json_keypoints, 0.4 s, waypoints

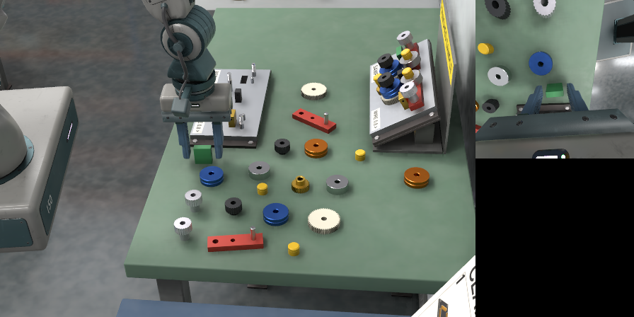R 408 66 26, 0 1 -100, -99 11 0, 44. Base. Camera 502 -984 790, -3 80 -60, 100 -2 -7
{"arm": {"points": [407.8, 65.1, 146.4, 440.2, 62.4, 26.5, 376.3, 69.2, 26.3]}, "base": [0.0, 0.0, 0.000]}

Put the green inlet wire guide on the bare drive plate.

{"arm": {"points": [408.8, 65.6, 154.3, 429.8, 64.3, 34.4, 388.7, 68.3, 34.3]}}
